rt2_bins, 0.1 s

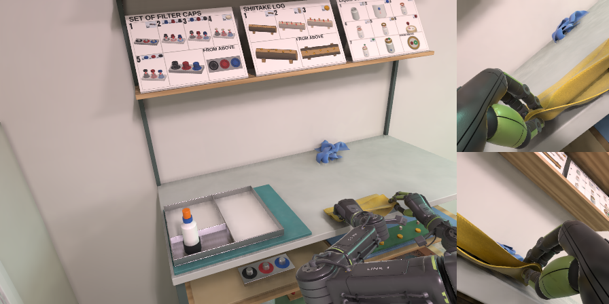R 564 -104 26, 88 1 -47, 47 1 88, 0, tips 16 43 123, 22 56 126, 6 53 124, -10 43 56, -22 42 51. L 563 108 24, 51 -11 -85, -83 16 -53, 0, tips 16 -41 123, 23 -57 125, 2 -53 124, -10 -43 56, -22 -42 51. Base. Camera -148 694 699, 88 -23 -41, -28 -95 -9

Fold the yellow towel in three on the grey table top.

0 128 128 128 128 128 128 255 128 128 128 128 128 128 128 128 128 128 128 128 128 128 128 128 128 128 128 128 128 255 128 128 128 128 129 128 128 128 128 128 128 128 128 128 128 128 128 128
